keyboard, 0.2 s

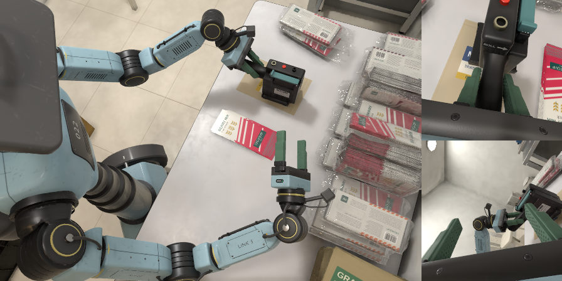R 125 759 273, 8 -12 99, 58 81 5, 95. L 59 902 572, 62 73 -29, -43 0 -90, 32. Camera 999, -9 93 35, 99 10 0

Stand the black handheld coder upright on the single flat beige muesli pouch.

R> d6 r1 w8 i1 j2 L> d1 f7 w11 q1 x32
